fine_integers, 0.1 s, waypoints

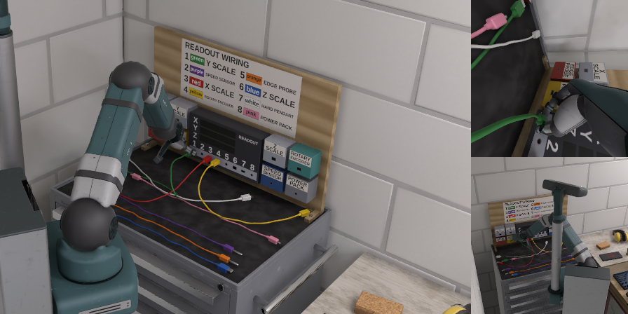R 513 547 75, 70 7 -71, -8 100 2, 5, tips 12 22 126, 20 43 117, 5 40 64. Base. Camera -256 -1235 1118, 41 78 -48, 90 -43 6
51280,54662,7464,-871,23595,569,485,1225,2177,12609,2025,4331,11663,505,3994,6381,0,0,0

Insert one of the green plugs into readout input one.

51722,54698,7432,-841,23578,555,0,1453,3126,12506,1911,3341,10985,503,3953,6436,-7,0,3
